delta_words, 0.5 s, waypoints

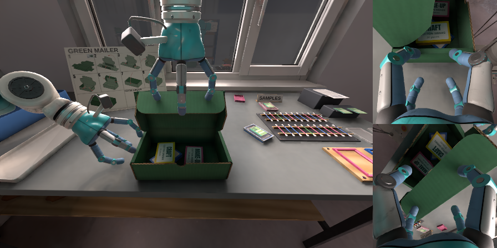R -8 106 263, 0 100 8, 0 -8 100, 98, tips 0 -56 123, 55 0 123, 0 55 123, -57 0 123. L -156 246 243, 70 71 2, 51 -48 -72, 66, tips 0 40 123, 40 0 123, 0 -39 123, -40 0 123. Base. Head 0 35. Camera 1042, 0 57 82, 100 0 0

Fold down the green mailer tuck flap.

R down 51 near 6 tipaway 6 open 1t500500500i500500500m500500500r502500500 L down 10 near 4 tipnear 2 tipleft 1 open 1t500500500i481500497m500500500r499500500 B500500500
